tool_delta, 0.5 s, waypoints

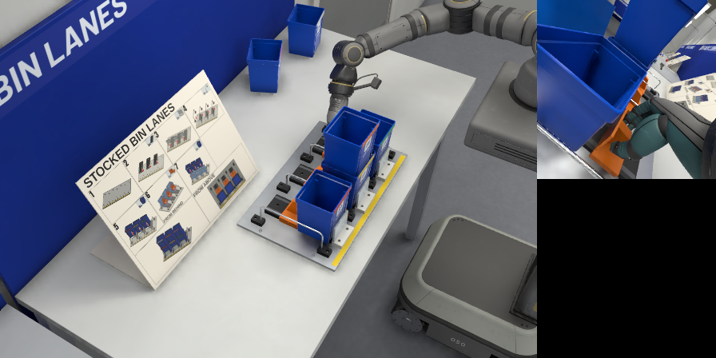R 173 1100 1142, 15 99 -9, -51 0 -86, 24, tips 13 20 105, 18 56 105, 4 57 105. Base. Camera 1159, -1 74 68, 100 1 0

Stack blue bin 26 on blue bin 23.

R500501499500501501476t500510500i500495500m500491500 B500500500
